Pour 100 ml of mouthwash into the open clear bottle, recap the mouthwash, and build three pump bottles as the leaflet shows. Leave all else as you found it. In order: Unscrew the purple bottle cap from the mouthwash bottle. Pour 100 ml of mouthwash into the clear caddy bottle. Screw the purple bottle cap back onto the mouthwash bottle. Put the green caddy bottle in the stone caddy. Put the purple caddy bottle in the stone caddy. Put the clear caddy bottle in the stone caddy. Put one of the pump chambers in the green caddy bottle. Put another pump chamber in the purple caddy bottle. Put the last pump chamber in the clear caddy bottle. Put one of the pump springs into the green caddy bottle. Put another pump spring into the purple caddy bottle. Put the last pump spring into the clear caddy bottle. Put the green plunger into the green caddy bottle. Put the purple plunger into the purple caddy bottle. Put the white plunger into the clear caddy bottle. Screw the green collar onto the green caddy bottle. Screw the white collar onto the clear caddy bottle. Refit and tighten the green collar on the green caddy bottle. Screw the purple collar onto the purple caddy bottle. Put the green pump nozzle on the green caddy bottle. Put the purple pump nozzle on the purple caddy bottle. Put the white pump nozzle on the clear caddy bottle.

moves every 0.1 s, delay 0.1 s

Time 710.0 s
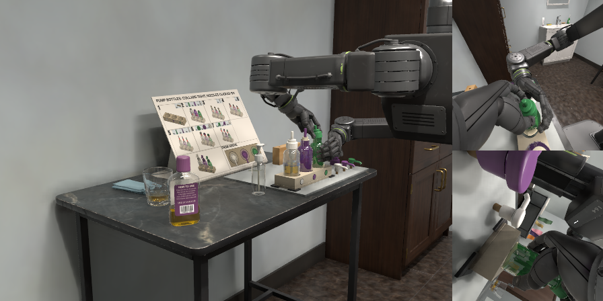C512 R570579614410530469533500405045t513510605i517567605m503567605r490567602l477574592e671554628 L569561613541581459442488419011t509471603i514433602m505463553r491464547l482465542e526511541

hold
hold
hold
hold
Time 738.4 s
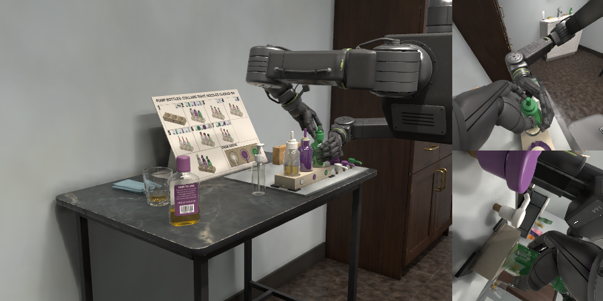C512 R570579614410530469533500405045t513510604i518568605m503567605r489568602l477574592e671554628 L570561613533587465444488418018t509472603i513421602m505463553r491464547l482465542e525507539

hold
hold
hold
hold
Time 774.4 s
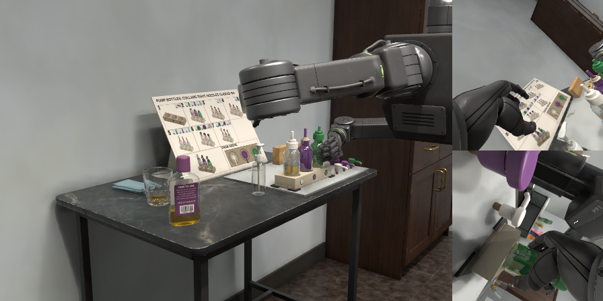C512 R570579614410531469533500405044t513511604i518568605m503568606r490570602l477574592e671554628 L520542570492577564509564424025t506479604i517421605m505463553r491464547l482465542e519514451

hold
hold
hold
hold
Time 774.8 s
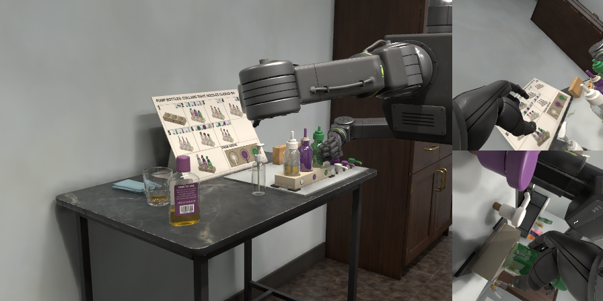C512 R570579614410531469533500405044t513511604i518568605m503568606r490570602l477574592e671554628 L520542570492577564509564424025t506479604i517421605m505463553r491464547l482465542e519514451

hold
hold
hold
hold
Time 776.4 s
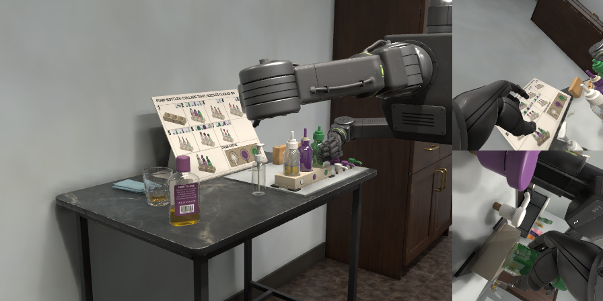C512 R570579614410531469533500405044t513511604i518568605m503568606r490570602l477574592e671554628 L520542570492577564509564424025t506479604i517421605m505463553r491464547l482465542e519514451

hold
hold
hold
hold
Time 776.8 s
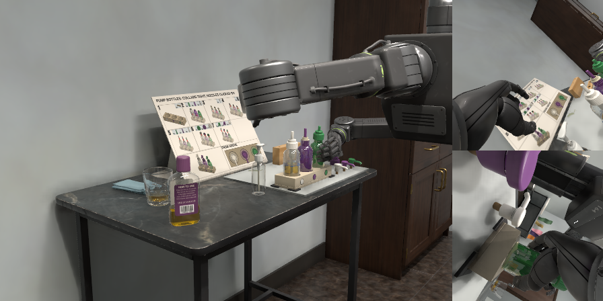C512 R570579614410531469533500405044t513511604i518568605m503568606r490570602l477574592e671554628 L520542570492577564509564424025t506479604i517421605m505463553r491464547l482465542e519514451

hold
hold
hold
hold
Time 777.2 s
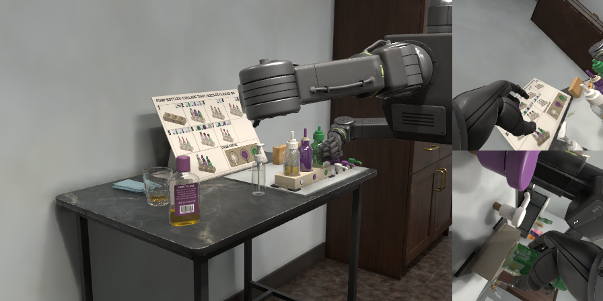C512 R570579614410531469533500405044t513511604i518568605m503568606r490570602l477574592e671554628 L520542570492577564509564424025t506479604i517421605m505463553r491464547l482465542e519514451

hold
hold
hold
hold
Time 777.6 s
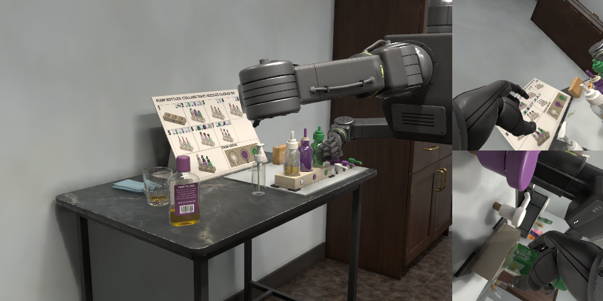C512 R570579614410531469533500405044t513511604i518568605m503568606r490570602l477574592e671554628 L520542570492577564509564424025t506479604i517421605m505463553r491464547l482465542e519514451

hold
hold
hold
hold
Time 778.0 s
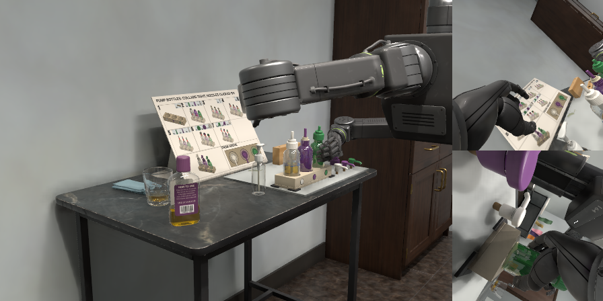C512 R570579614410531469533500405044t513511604i518568605m503568606r490570602l477574592e671554628 L520542570492577564509564424025t506479604i517421605m505463553r491464547l482465542e519514451

hold
hold
hold
hold
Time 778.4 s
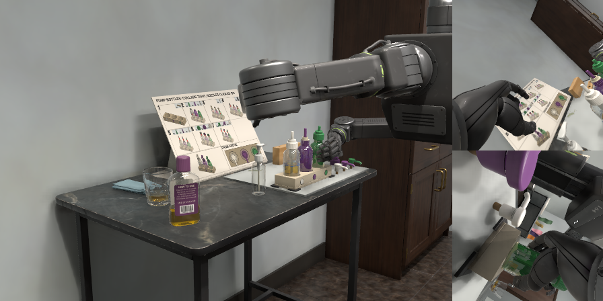C512 R570579614410531469533500405044t513511604i518568605m503568606r490570602l477574592e671554628 L520542570492577564509564424025t506479604i517421605m505463553r491464547l482465542e519514451

hold
hold
hold
hold
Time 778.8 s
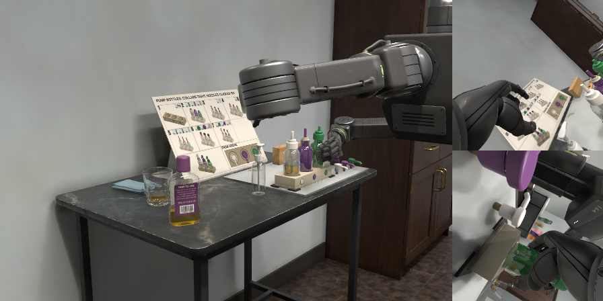C512 R570579614410531469533500405044t513511604i518568605m503568606r490570602l477574592e671554628 L520542570492577564509564424025t506479604i517421605m505463553r491464547l482465542e519514451

hold
hold
hold
hold
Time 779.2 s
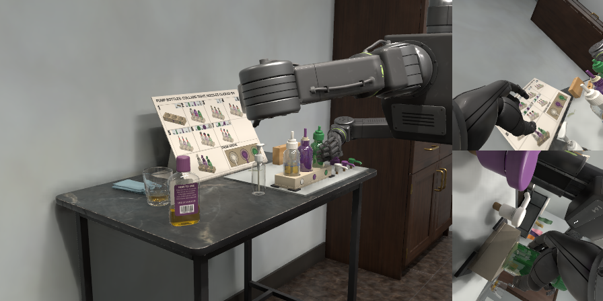C512 R570579614410531469533500405044t513511604i518568605m503568606r490570602l477574592e671554628 L520542570492577564509564424025t506479604i517421605m505463553r491464547l482465542e519514451

hold
hold
hold
hold
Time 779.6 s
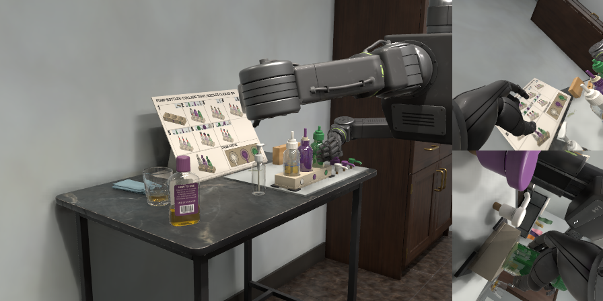C512 R570579614410531469533500405044t513511604i518568605m503568606r490570602l477574592e671554628 L520542570492577564509564424025t506479604i517421605m505463553r491464547l482465542e519514451

hold
hold
hold
hold
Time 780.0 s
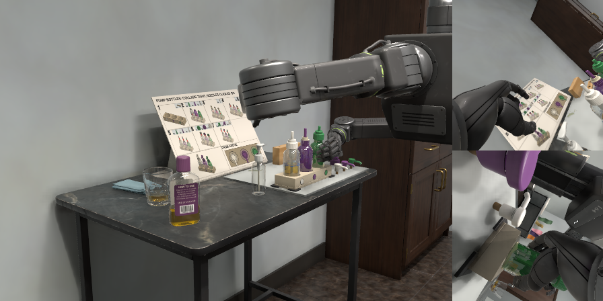C512 R570579614410531469533500405044t513511604i518568605m503568606r490570602l477574592e671554628 L520542570492577564509564424025t506479604i517421605m505463553r491464547l482465542e519514451

hold
hold
hold
hold
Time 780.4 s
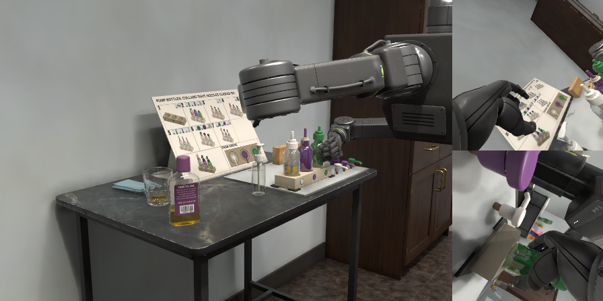C512 R570579614410531469533500405044t513511604i518568605m503568606r490570602l477574592e671554628 L520542570492577564509564424025t506479604i517421605m505463553r491464547l482465542e519514451

hold
hold
hold
hold
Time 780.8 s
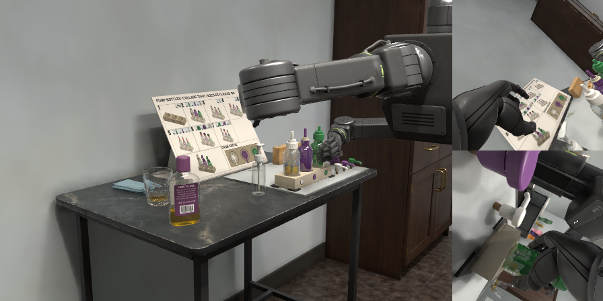C512 R570579614410531469533500405044t513511604i518568605m503568606r490570602l477574592e671554628 L520542570492577564509564424025t506479604i517421605m505463553r491464547l482465542e519514451

hold
hold
hold
hold
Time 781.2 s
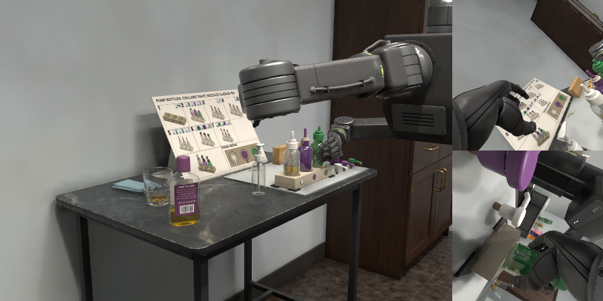C512 R570579614410531469533500405044t513511604i518568605m503568606r490570602l477574592e671554628 L520542570492577564509564424025t506479604i517421605m505463553r491464547l482465542e519514451

hold
hold
hold
hold
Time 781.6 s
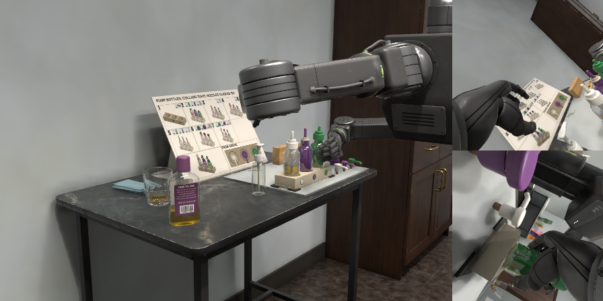C512 R570579614410531469533500405044t513511604i518568605m503568606r490570602l477574592e671554628 L520542570492577564509564424025t506479604i517421605m505463553r491464547l482465542e519514451

hold
hold
hold
hold
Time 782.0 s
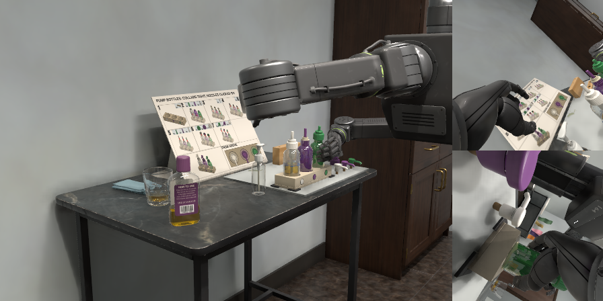C512 R570579614410531469533500405044t513511604i518568605m503568606r490570602l477574592e671554628 L520542570492577564509564424025t506479604i517421605m505463553r491464547l482465542e519514451

hold
hold
hold
hold
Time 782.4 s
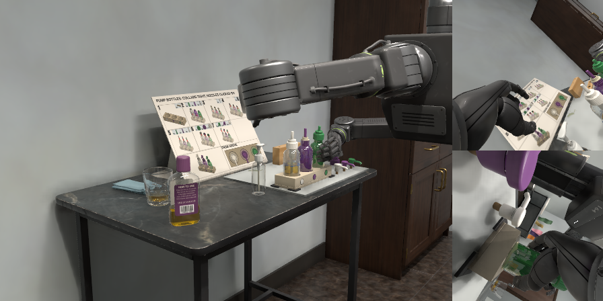C512 R570579614410531469533500405044t513511604i518568605m503568606r490570602l477574592e671554628 L520542570492577564509564424025t506479604i517421605m505463553r491464547l482465542e519514451

hold
hold
hold
hold
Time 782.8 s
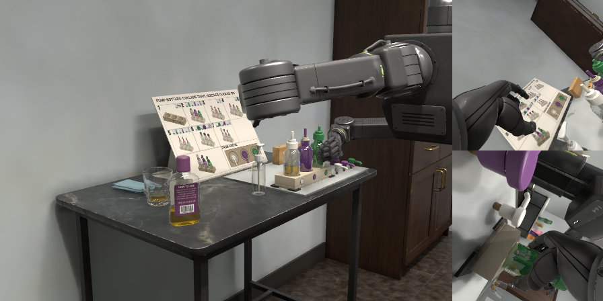C512 R570579614410531469533500405044t513511604i518568605m503568606r490570602l477574592e671554628 L520542570492577564509564424025t506479604i517421605m505463553r491464547l482465542e519514451

hold
hold
hold
hold
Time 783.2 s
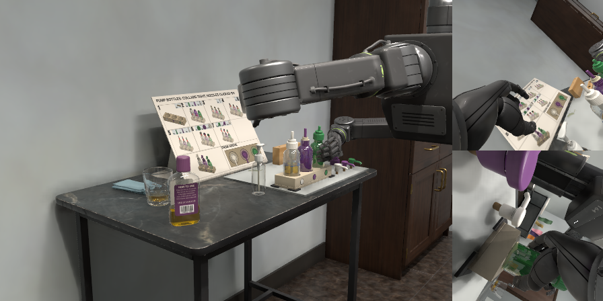C512 R570579614410531469533500405044t513511604i518568605m503568606r490570602l477574592e671554628 L520542570492577564509564424025t506479604i517421605m505463553r491464547l482465542e519514451

hold
hold
hold
hold
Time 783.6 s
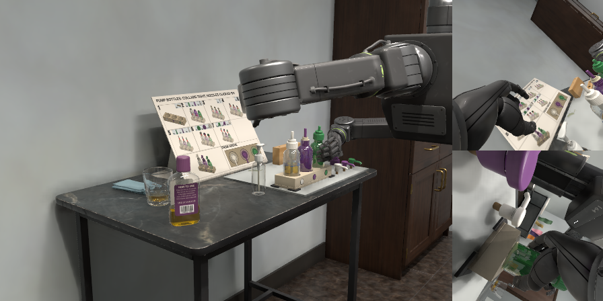C512 R570579614410531469533500405044t513511604i518568605m503568606r490570602l477574592e671554628 L520542570492577564509564424025t506479604i517421605m505463553r491464547l482465542e519514451

hold
hold
hold
hold
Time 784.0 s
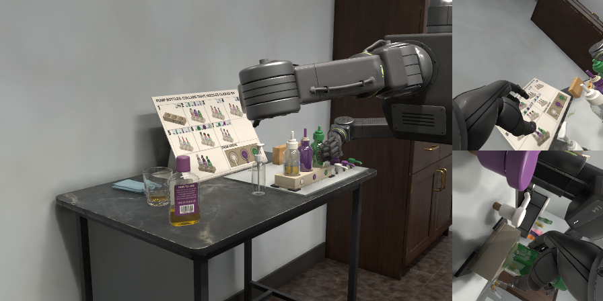C512 R570579614410531469533500405044t513511604i518568605m503568606r490570602l477574592e671554628 L520542570492577564509564424025t506479604i517421605m505463553r491464547l482465542e519514451

hold
hold
hold
hold
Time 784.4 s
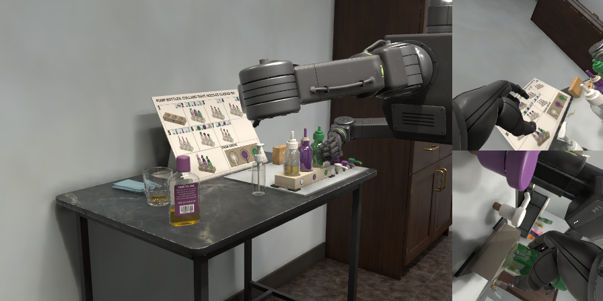C512 R570579614410531469533500405044t513511604i518568605m503568606r490570602l477574592e671554628 L520542570492577564509564424025t506479604i517421605m505463553r491464547l482465542e519514451

hold
hold
hold
hold
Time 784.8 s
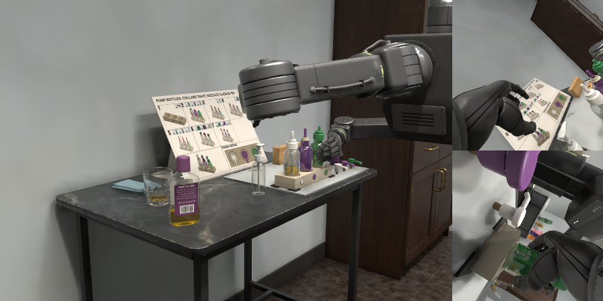C512 R570579614410531469533500405044t513511604i518568605m503568606r490570602l477574592e671554628 L520542570492577564509564424025t506479604i517421605m505463553r491464547l482465542e519514451

hold
hold
hold
hold
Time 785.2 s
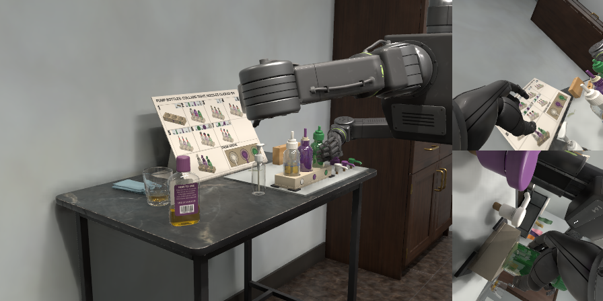C512 R570579614410531469533500405044t513511604i518568605m503568606r490570602l477574592e671554628 L520542570492577564509564424025t506479604i517421605m505463553r491464547l482465542e519514451

hold
hold
hold
Rt500501500
